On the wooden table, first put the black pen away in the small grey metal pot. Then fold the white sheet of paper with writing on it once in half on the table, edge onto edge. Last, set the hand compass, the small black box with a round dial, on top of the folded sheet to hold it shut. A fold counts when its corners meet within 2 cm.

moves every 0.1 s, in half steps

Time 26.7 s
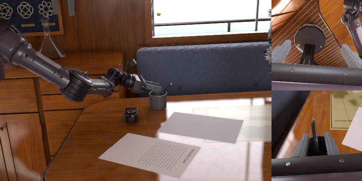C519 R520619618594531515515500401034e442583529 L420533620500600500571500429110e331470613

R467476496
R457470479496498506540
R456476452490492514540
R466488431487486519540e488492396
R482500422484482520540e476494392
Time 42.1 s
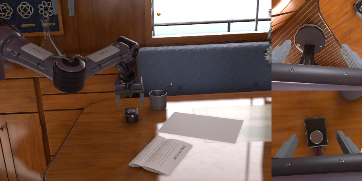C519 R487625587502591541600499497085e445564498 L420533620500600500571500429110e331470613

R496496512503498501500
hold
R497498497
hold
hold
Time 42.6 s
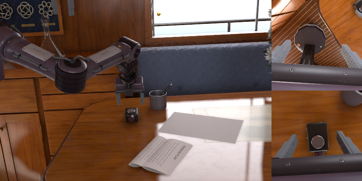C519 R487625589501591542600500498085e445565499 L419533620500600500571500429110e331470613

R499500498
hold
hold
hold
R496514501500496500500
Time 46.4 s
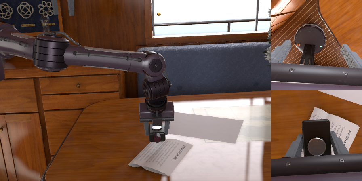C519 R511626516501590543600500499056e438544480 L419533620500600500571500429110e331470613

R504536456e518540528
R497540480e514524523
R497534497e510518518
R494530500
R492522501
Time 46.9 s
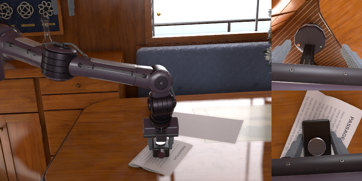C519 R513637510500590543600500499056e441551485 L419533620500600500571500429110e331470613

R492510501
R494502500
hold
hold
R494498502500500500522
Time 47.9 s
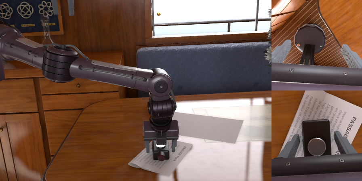C519 R513639510500590543600500499078e442552486 L420533620500600500571500429110e331470613

R494494500
R494476500
R494456500
R494438500
R494426500
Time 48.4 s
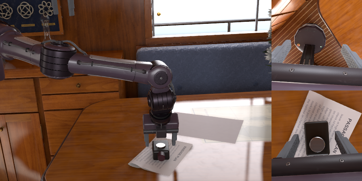C519 R513631510500591543600500499078e441548483 L420533620500600500571500429110e331470613

R492420501
R492424501
R494446500
R494468502500500500500
R494480502
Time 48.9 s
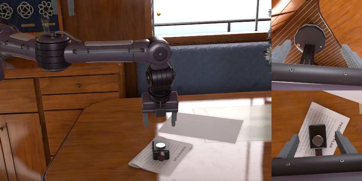C519 R513614510500591542600500499078e439542481 L419533620500600500571500429110e331470613

R494480502e502490499
R494482500e499488498
R494488500e501496502
Re504502505
R496498499
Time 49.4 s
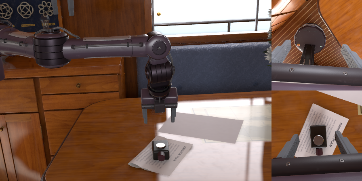C519 R513611510500591542600500499078e439540480 L419533620500600500571500429110e331470613

hold
hold
hold
hold
R492496503
hold
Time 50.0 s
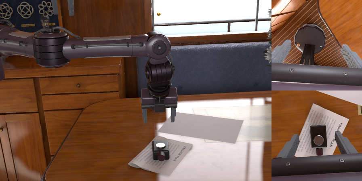C519 R512611510500591542600500499078e439540480 L419533620500600500571500429110e331470613

hold
R496498501
hold
hold
hold
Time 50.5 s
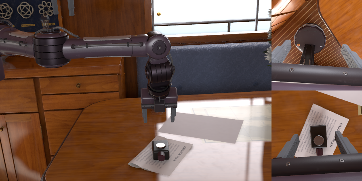C519 R512611510500591542600500499078e439539480 L420533620500600500571500429110e331470613

hold
hold
hold
hold
hold
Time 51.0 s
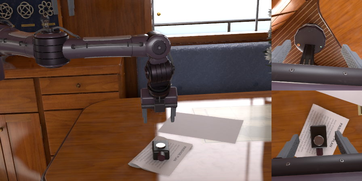C519 R512611510500591542600500499078e439539480 L419533620500600500571500429110e331470613

done
